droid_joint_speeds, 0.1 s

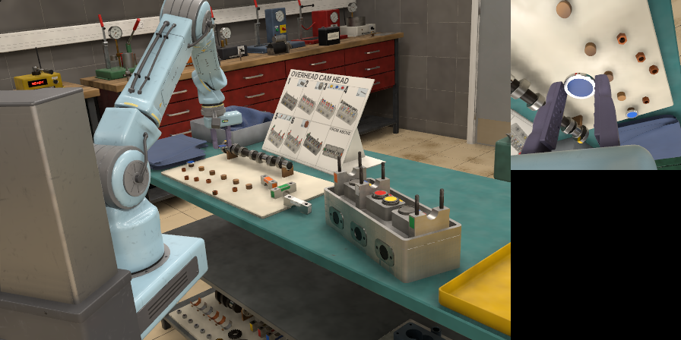R joints 6 46 22 87 -36 60 -35, 636 79 126, 0 0 -100, -68 74 0, 29. Torso joints 505. Base. Camera -688 -627 535, 87 39 -32, 38 -92 -9

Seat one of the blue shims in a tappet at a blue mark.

[0.38, -0.32, 0.04, 0.47, 0.10, -0.18, -0.19, 0.99, 0.000, 0.000, 0.000, 0.00]
